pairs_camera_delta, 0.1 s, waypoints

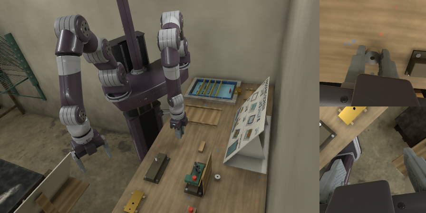R -238 203 821, 15 79 59, -81 45 -39, 94. L 108 145 1158, 15 80 58, -48 57 -67, 24. Base. Camera 904, -15 -79 -59

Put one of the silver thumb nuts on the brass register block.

R: position x=+1 y=-1 z=+0 rotation rx=-0.1 ry=+0.0 rz=+0.1 | L: position x=+18 y=-16 z=+6 rotation rx=+0.0 ry=-1.5 rz=-1.3 grip=-24 | base forward=+0 left=+0 turn_left=+0.0
